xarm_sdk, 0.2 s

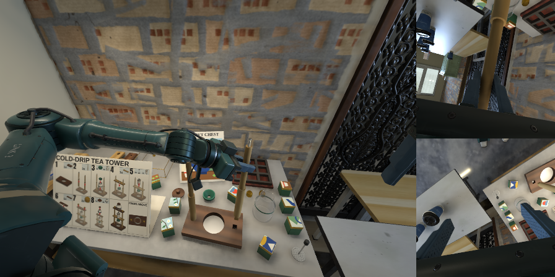R 376 -180 504, 0 0 -100, 0 100 0, 110. L 463 96 359, 60 -62 -50, 72 70 0, 17. Base. Head 27 33. Camera 109 41 674, 74 38 -55, 46 -89 0
right.set_servo_cartesian([375.6, -180.0, 504.0, -180.0, 0.0, 180.0])
right.set_gripper_position(850)
left.set_servo_cartesian([463.1, 95.8, 358.8, 179.9, 59.9, 134.0])
left.set_gripper_position(134)
base.move(0.0, 0.0, 0.0)
head.move(27.1, 33.3)

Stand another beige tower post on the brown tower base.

right.set_servo_cartesian([375.6, -180.1, 503.8, -180.0, 0.0, 180.0])
left.set_servo_cartesian([464.4, 95.4, 339.8, 179.9, 59.8, 134.0])
left.set_gripper_position(8)
base.move(0.0, 0.2, 0.0)
